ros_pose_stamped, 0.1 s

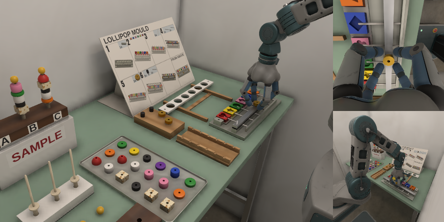R 446 -210 910, 0 0 -100, -70 71 0, 37, tips 0 -28 157, 27 0 157, 0 28 157, -29 0 157. Base. Camera 143 758 1434, 51 -68 -52, -79 -62 4
pose: {position: {x: 0.4464, y: -0.2100, z: 0.9100}, orientation: {x: -0.380, y: 0.925, z: 0.002, w: 0.001}}
gripper: {position: 0.0370}
thumb: {thumb_x: 0.0000, thumb_y: -0.0282, thumb_z: 0.1574}
index: {index_x: 0.0273, index_y: 0.0000, index_z: 0.1570}
middle: {middle_x: 0.0000, middle_y: 0.0277, middle_z: 0.1572}
ring: {ring_x: -0.0285, ring_y: 0.0000, ring_z: 0.1572}
base: {forward: 0.0000, left: 0.0000, turn_left: 0.000}

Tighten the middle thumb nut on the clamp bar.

pose: {position: {x: 0.4467, y: -0.2099, z: 0.9100}, orientation: {x: -0.378, y: 0.926, z: 0.002, w: 0.001}}
gripper: {position: 0.0315}
thumb: {thumb_x: 0.0000, thumb_y: -0.0232, thumb_z: 0.1574}
index: {index_x: 0.0233, index_y: 0.0000, index_z: 0.1570}
middle: {middle_x: 0.0000, middle_y: 0.0237, middle_z: 0.1572}
ring: {ring_x: -0.0245, ring_y: 0.0000, ring_z: 0.1572}
